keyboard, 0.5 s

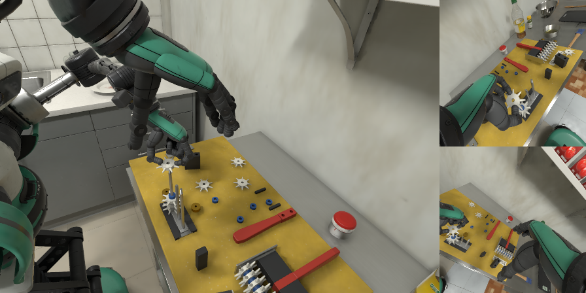R -44 178 275, 0 100 0, 87 0 49, 96, tips 15 -12 123, 21 106 124, 4 106 125, -13 107 122, -28 104 102. L -103 395 446, -9 96 -27, -99 -10 -3, 15, tips 18 -26 107, 17 -66 108, 6 -45 64, -10 -43 57, -21 -41 52. Base. Camera 613, 3 59 81, 100 -6 0

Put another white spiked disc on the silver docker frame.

L> d2 f9 w1 x15 ring 0 1 1
